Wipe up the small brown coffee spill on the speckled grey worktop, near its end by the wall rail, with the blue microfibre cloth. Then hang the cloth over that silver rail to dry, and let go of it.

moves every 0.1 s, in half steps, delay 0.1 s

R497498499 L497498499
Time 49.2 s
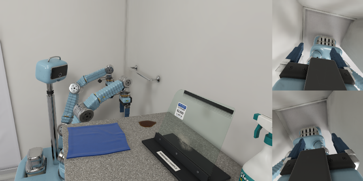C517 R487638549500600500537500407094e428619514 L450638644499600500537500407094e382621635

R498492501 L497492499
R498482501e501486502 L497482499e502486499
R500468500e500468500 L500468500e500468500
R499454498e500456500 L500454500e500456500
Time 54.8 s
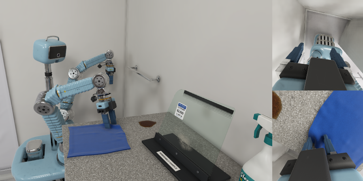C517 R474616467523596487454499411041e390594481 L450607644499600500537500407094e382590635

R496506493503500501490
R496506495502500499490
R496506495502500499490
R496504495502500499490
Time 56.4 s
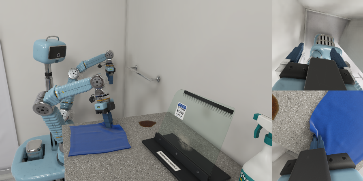C517 R473616464524596488455500411005e389594480 L450607644499600500537500407094e383590635

R536494507499500498500
R551492513496498495500
R560490516495498491500
R567492518494496487500
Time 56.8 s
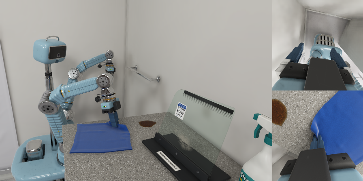C517 R482616466525596487455500411005e395593482 L450607644499600500537501407094e383590635

R571498517492494484500
R571500519492494482500
R572502521492494484500
R568500522495494485500
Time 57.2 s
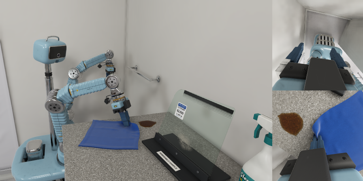C517 R497616469535592483458500409005e402591484 L450607644499600500537501407094e382590635

R563500519496496489500
R559500519498498492500
R555502520
R552502519
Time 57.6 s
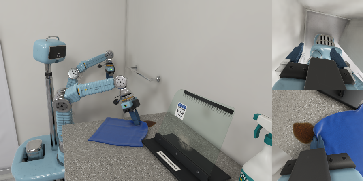C517 R510615473541589482460500408005e410591486 L450607644499600500537501407094e382590635

R550504517
R549504520
R548502524
R549502526
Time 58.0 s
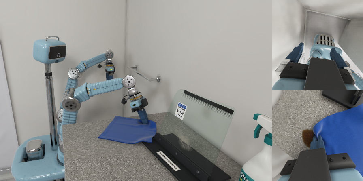C517 R520616478541589482460500408005e421591490 L450607644499600500537501407094e382590635

R547502529
R544502532
R536502532
R526502536
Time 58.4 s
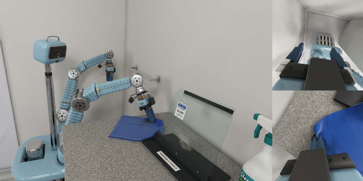C517 R530616483541589481460500408005e431593495 L450607644499600500537501407094e382590635

R518502542
R509502547
R499502547
R496502539
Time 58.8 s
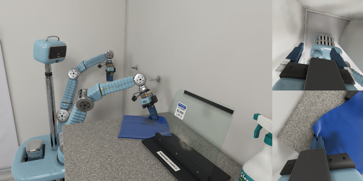C517 R533616491542589481460499408005e435594498 L450607644499600500537501407094e382590635

R497502528
R499502515
hold
hold
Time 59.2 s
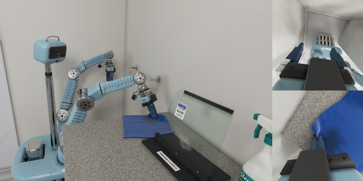C517 R533615496542589481460500408005e435593499 L450607644499600500537501407094e382590635

R497500505
R494492508503500497500
R490480514506500492500
R482460523508502485500
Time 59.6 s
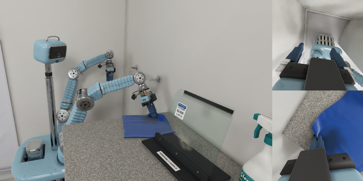C517 R532615497543589482460501408005e435593499 L450607644499600500537501407094e382590635

R474440530511504477500
R469424540514506472500
R466414543517508467500
R462410546518508465500
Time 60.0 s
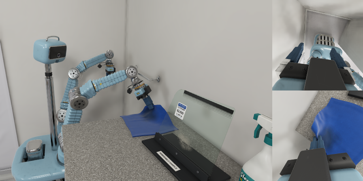C517 R527603504557581487458515411005e426591496 L450607644499600500537501407094e382590635

R461408547518506465500
R461410547518506467500
R463414548521506468500
R466416549524504469500
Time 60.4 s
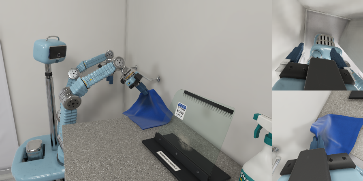C517 R520584514574566494460537416005e417590492 L450607644499600500537501407094e382590635

R470420550524502471500
R476424550527498474500
R480424549530496475500
R481426546532494477500
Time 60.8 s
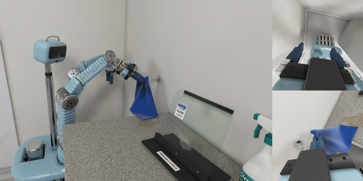C517 R514569524586551504468558425005e413590490 L450607644499600500537501407094e382590635

R479428545532492477500
R479430545532492477500
R480430549532492477500
R483430550530492477500
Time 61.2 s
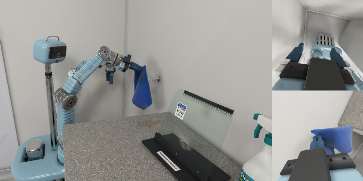C517 R511554534592535518482578440005e412590490 L450607644499600500537501407094e382590635

R482426548532492477500
R483426545533492479500
R483426545532492477500
R483428544532492477500
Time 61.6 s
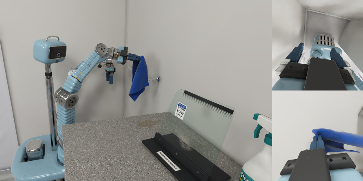C517 R508540544594516529497591459005e412589491 L450607644499600500537501407094e382590635

R481426544532492477500
R481430551530490477500
R483434558530490477500
R489438569530490477500
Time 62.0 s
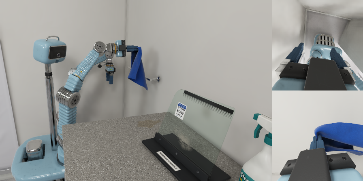C517 R504526554593494536514597480005e414589494 L450607644499600500537501407094e382590635

R493440582530488477500
R494446590529484478500
R495450594527482479500
R499452593525484479500
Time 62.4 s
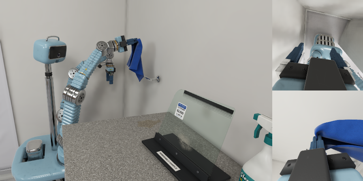C517 R503514571587474541528596502005e420588501 L450607644499600500537501407094e382590635

R506454589523486480500
R516460575520488483500
R527470556516490484500
R540480539512494486500
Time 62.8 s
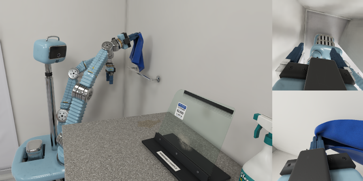C517 R505506588579458544538591519005e428589515 L450607644499600500537501407094e382590635

R549490528510496486500
R553494520508498487500
R554494518506498487500
R549496515505498490500
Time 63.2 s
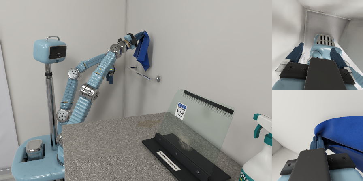C517 R515504595574448543545585526005e435592525 L450607644499600500537501407094e382590635

R540496512506498492500
R528494508504500492500
R518494505503500495500
hold
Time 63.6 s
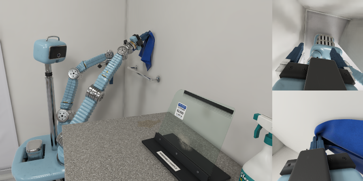C517 R523504597570443543549582529005e442597535 L450607644499600500537500407094e382590635

R501496497
hold
hold
hold
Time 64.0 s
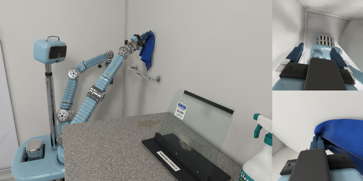C517 R524504598570443543549582529005e443598538 L450607644499600500537500407094e382590635

hold
R497496497501500497500
R494494496
hold
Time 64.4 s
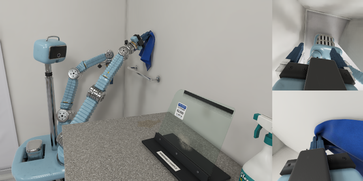C517 R524504597570442542549582530005e443598538 L450607644499600500537500407094e382590635

hold
hold
hold
hold
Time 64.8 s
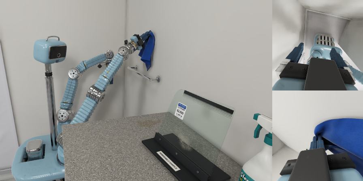C517 R523504597570442542549582530005e443598537 L450607644499600500537500407094e382590635

hold
hold
hold
hold
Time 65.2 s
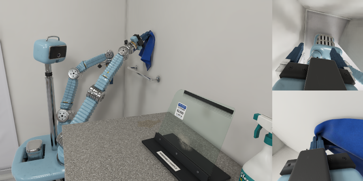C517 R523504597570442542549582530005e443598537 L450607644499600500537500407094e382590635

hold
hold
hold
hold
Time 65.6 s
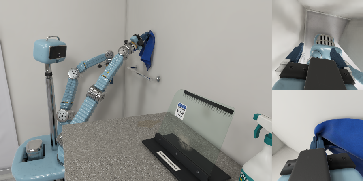C517 R523504597570442542549582530005e443598537 L450607644499600500537500407094e382590635

hold
hold
hold
hold
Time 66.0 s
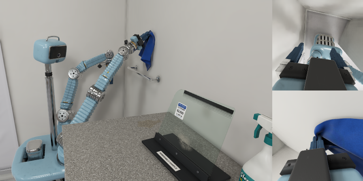C517 R523504597570442542549582530005e443598537 L450607644499600500537500407094e382590635

hold
hold
hold
hold
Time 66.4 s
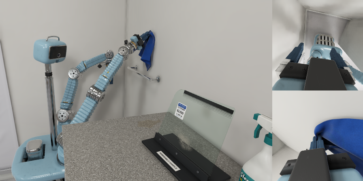C517 R523504597570442542549582530005e443598537 L450607644499600500537500407094e382590635

hold
R498504501499500503500
R498516501496500506500
R495534497493500511500
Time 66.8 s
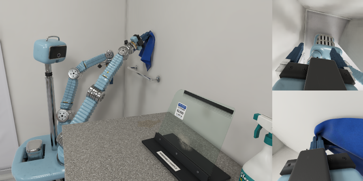C517 R523505598571444543548583529005e443597536 L450607644499600500537500407094e382590635

R494550496491502518500
R494564496489502523500
R496572499485502526500
R497576499484502528500
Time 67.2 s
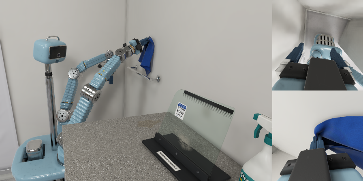C517 R523516597577456545538590523005e438593525 L450607644499600500537500407094e382590635

R496578501482500529500
R496576499484500528500
R497574497484502528500
R497570499484502528500
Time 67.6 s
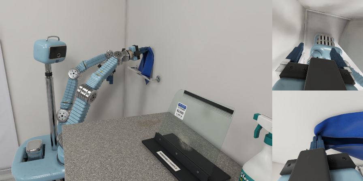C517 R523532597584477549520597512005e433591516 L450607644499600500537500407094e382590635

R497568499484502528500
R495566497483500526500
R491562492483500526500
R477550489485502526500
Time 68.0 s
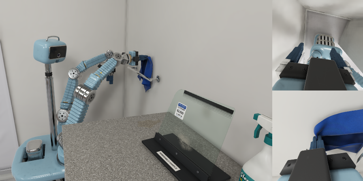C517 R522547597587498549502600500005e431590513 L450607644499600500537500407094e382590635

R462538487485502526500
R448528483487500525500
R440520478487500523500
R437520476487500523500
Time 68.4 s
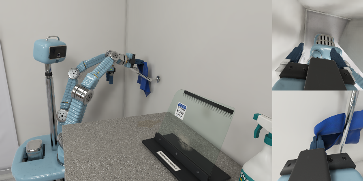C517 R514555594586518548485598491005e429589510 L450607644499600500537500407094e382590635

R437524476485500526500
R444532478485500526500
R451536478487500525500
R458544482488500521500
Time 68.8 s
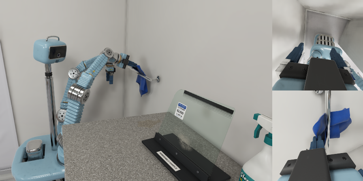C517 R502561589581536546469593482005e424588507 L450607644499600500537500407094e382590635

R466550486490500516500
R478556490
R489558493497500505500
R497554499
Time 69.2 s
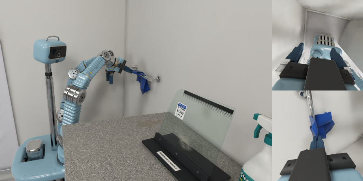C517 R496573587578546543461589477005e420588502 L450607644499600500537500407094e382590635

R505548503
R512544504
R515542506
R517536507
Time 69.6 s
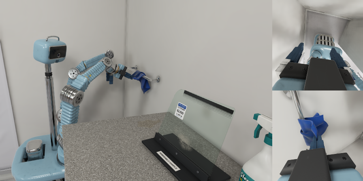C517 R498583587577546543460589476005e418588498 L450607644499600500537500407094e382590635

R517532507
R516526505
R516520505
R516516503
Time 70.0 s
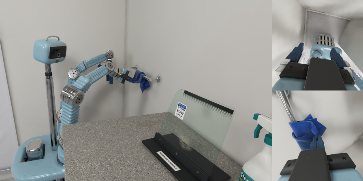C517 R502590589577546543460589476005e418588498 L450607644499600500537500407094e382590635

R514512504
R509508501
R504504501
hold
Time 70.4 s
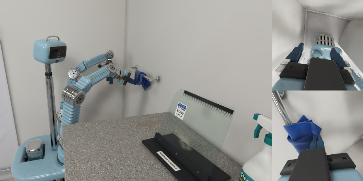C517 R505593590577546543460589476005e419588499 L450607644499600500537500407094e382590635

hold
hold
hold
hold
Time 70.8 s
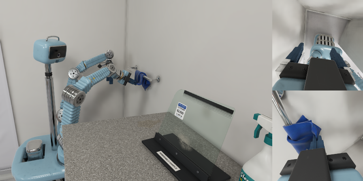C517 R505593590577546543460589476005e420588499 L450607644499600500537500407094e382590635

hold
hold
hold
hold
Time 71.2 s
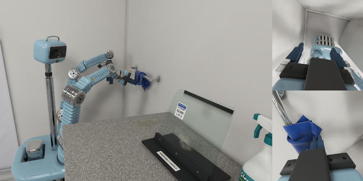C517 R505593590577546543460589476005e420588499 L450607644499600500537500407094e382590635

hold
hold
hold
hold
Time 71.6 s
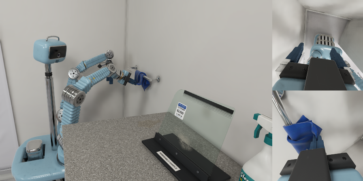C517 R505593590577546543460589476005e420588499 L450607644499600500537500407094e382590635

R498498501501500502528
hold
hold
hold
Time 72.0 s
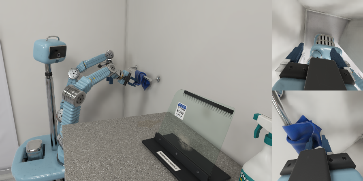C517 R505593590577547543459588477033e420588499 L450607644499600500537500407094e382590635

hold
R494500496
R490502495
R483506493
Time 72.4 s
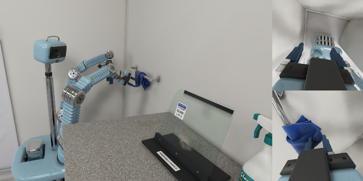C517 R505593590577547543459588477033e419588499 L450607644499600500537500407094e382590635

R477510493
R469514489
R464516487498500501500
R455514483497500503500
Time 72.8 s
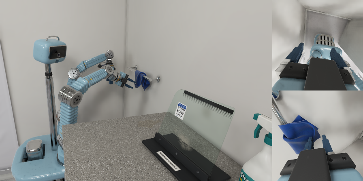C517 R500596588577547543459588477033e416589496 L450607644499600500537500407094e382590635

R445508480496500506540
R433498476496500508540
R428492473495500510540
R434488471495500510540
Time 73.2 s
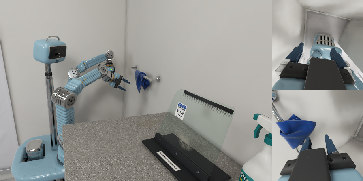C517 R488598584575551542456586475056e410589491 L450607644499600500537500407094e382590635

R446490476495500510531
R461492483496500508500
R473494490496500506500
R485496494
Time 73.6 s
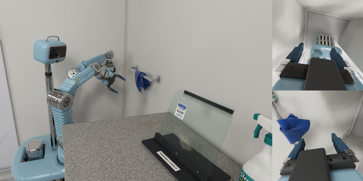C517 R478596579572556541451583472094e405590487 L450607644499600500537500407094e382590635

hold
hold
hold
hold
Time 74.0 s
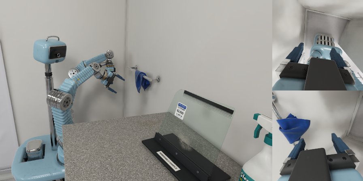C517 R477596579571557540450582471094e405590486 L450607644499600500537500407094e382590635

hold
hold
hold
hold
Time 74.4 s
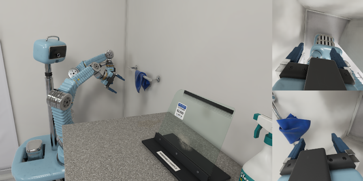C517 R477596579571557540450582471094e405590486 L450607644499600500537500407094e382590635

hold
hold
hold
hold
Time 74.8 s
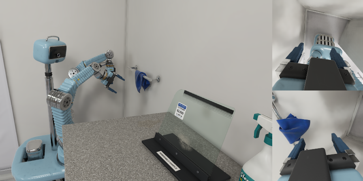C517 R477596579571557540450582471094e405590486 L450607644499600500537500407094e382590635

hold
hold
hold
hold
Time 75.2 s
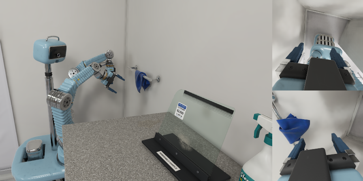C517 R477596579571557540450582471094e405590486 L450607644499600500537500407094e382590635

hold
hold
hold
hold
